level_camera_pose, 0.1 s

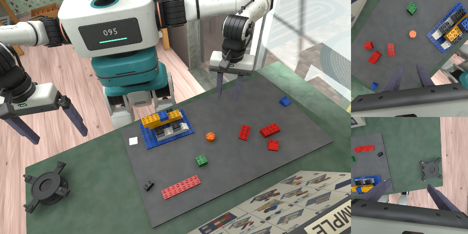R -379 481 356, 0 100 0, -99 0 -13, 128. L 127 591 567, -1 100 -1, -95 -1 31, 47. Base. Camera 718, -8 77 63, 99 10 0
R405620339500600500401500487128 L532648392499600499405499531047 B500500500

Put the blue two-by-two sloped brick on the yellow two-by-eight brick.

L548648395500600500400500506047
